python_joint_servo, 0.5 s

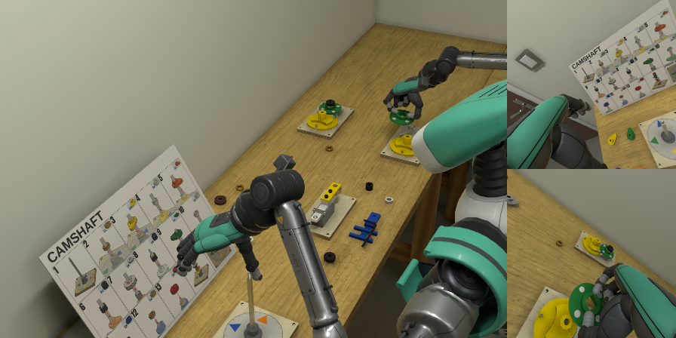R joints 53 116 -42 113 102 -45 11, 462 -486 103, 0 0 -100, 100 -7 0, 17, tips 17 24 106, 17 68 108, 6 45 63, -10 43 56, -22 41 51. L joints 127 91 -63 112 87 -106 32, 407 433 303, 0 0 -100, -97 -26 0, 96, tips 15 12 123, 21 -106 124, 4 -106 125, -13 -107 122, -28 -104 102. Torso joints 149. Base. Camera -103 1050 1059, 47 -67 -57, -83 -55 -4
right.servo_j([0.932, 2.025, -0.741, 1.970, 1.774, -0.792, 0.198])
right.gripper.move(0.017)
right.move_thumb(0.017, 0.024, 0.106)
right.move_index(0.017, 0.068, 0.108)
right.move_middle(0.006, 0.045, 0.063)
right.move_ring(-0.010, 0.043, 0.056)
right.move_little(-0.022, 0.041, 0.051)
left.servo_j([2.219, 1.581, -1.095, 1.956, 1.516, -1.847, 0.562])
left.gripper.move(0.096)
left.move_thumb(0.015, 0.012, 0.123)
left.move_index(0.021, -0.106, 0.124)
left.move_middle(0.004, -0.106, 0.125)
left.move_ring(-0.013, -0.107, 0.122)
left.move_little(-0.028, -0.104, 0.102)
torso.move(0.149)
base.move(0.000, 0.000, 0.000)

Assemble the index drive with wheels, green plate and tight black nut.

right.servo_j([0.970, 2.062, -0.901, 1.897, 1.827, -0.711, 0.099])
right.gripper.move(0.002)
right.move_thumb(0.017, 0.027, 0.105)
right.move_index(0.018, 0.062, 0.105)
right.move_ring(-0.010, 0.044, 0.056)
right.move_little(-0.021, 0.041, 0.051)
